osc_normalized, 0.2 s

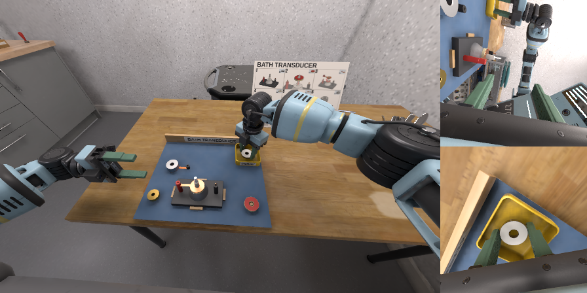R 615 -81 35, 0 0 -100, -71 -71 0, 44. L 442 245 151, 0 -100 0, -1 0 100, 66. Base. Camera 220 5 477, 69 4 -72, 6 -100 0

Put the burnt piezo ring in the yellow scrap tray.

[-0.004, 0.005, -0.031, 0.000, 0.000, 0.000, 0.30, 0.000, 0.000, 0.000, 0.000, 0.000, 0.000, -0.19, 0.000, 0.000, 0.000]
